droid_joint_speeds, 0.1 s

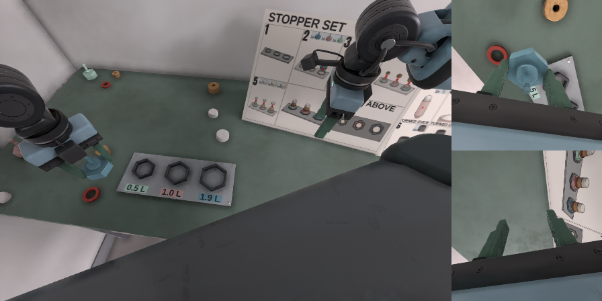R joints 131 77 -101 129 -85 91 0, 377 -349 119, 0 0 -100, 78 -63 0, 60. L joints 110 45 -84 110 86 -93 90, 477 202 74, 0 0 -100, 42 -91 0, 54. Torso joints 413. Base. Camera 176 -24 456, 51 -18 -84, -34 -94 0

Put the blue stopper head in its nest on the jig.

[-0.02, 0.00, -0.01, 0.00, -0.01, -0.01, 0.00, 0.45, 0.10, -0.50, -0.18, 0.15, -0.01, 0.04, 0.81, 0.59, 0.005, 0.000, 0.000, 0.00]
